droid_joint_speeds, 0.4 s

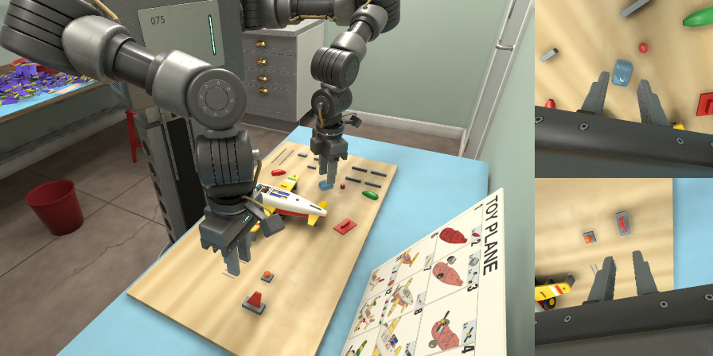R joints 104 13 -128 71 -61 24 -53, 631 -199 920, 0 0 -100, 39 -92 0, 24. L joints 95 24 -115 107 -67 -2 62, 482 179 856, 0 0 -100, 94 -35 0, 38. Torso joints 729. Camera 986 -390 1364, -67 49 -56, 62 79 -4

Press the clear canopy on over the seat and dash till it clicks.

[0.00, 0.00, 0.00, 0.00, 0.00, 0.00, 0.00, 0.78, -0.10, 0.00, -0.03, -0.07, 0.05, -0.06, -0.09, 0.66, 0.000]
